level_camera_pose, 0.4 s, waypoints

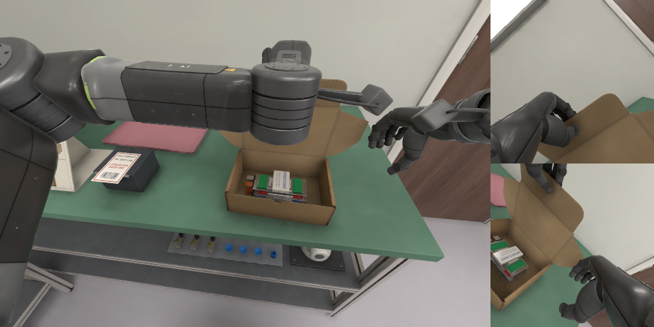R 270 268 302, -1 99 14, -8 -14 99, 52, tips 15 13 124, 21 80 125, 4 80 125, -12 81 122, -28 83 109. L 91 164 403, 13 71 69, -14 70 -70, 0, tips 15 -41 123, 23 -53 125, 4 -53 124, -13 -54 122, -27 -60 109. Base. Head 9 34. Camera 449, -2 68 73, 100 3 0
R568567325499599514492486599052t500500500i500500500m500500500r500500500l500500500 L523541351513571569486570430000t500500500i500500500m500500500r500500500l500500500 B500500500 E500500

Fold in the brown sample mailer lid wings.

R568567326499599513493487599052t499500500 L521551346513570570487571431001t500501501i500499500
